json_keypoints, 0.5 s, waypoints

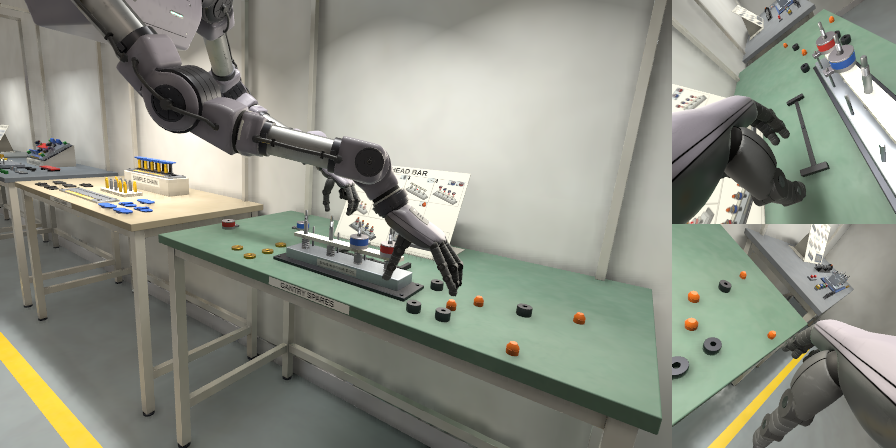R 623 8 984, 0 0 -100, 100 0 0, 96, tips 15 -12 123, 26 105 124, 5 106 125, -16 106 122, -40 102 103. L 325 476 1000, -1 0 -100, -99 13 1, 60, tips 15 -10 124, 24 -84 126, 5 -84 125, -11 -40 66, -27 -38 59. Base. Camera 666 -679 1235, -28 93 -23, 95 30 5
{"right": {"points": [622.7, 8.0, 1103.6, 564.6, 8.1, 983.6, 680.6, 8.2, 983.5], "thumb": [15.0, -12.0, 123.1], "index": [25.9, 105.4, 124.4], "middle": [5.0, 106.2, 125.3], "ring": [-16.1, 106.2, 121.7], "little": [-39.7, 102.0, 103.2]}, "left": {"points": [326.1, 475.8, 1119.8, 285.9, 481.0, 1000.0, 364.9, 470.2, 999.6], "thumb": [14.7, -9.6, 124.3], "index": [23.9, -84.3, 125.5], "middle": [5.0, -84.4, 125.4], "ring": [-11.3, -40.3, 65.9], "little": [-27.1, -37.9, 59.0]}, "base": [0.0, 0.0, 0.000]}

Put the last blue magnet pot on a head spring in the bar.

{"right": {"points": [622.6, 8.3, 1103.5, 564.5, 8.2, 983.5, 680.5, 8.3, 983.4]}, "left": {"points": [223.5, 586.3, 1085.0, 189.6, 565.1, 965.0, 257.2, 607.6, 965.0], "thumb": [15.0, -9.7, 124.2], "index": [24.0, -84.4, 125.5], "middle": [5.0, -84.4, 125.7], "ring": [-11.6, -40.7, 64.4], "little": [-27.3, -38.0, 58.8]}, "base": [0.2, 0.1, 0.000]}
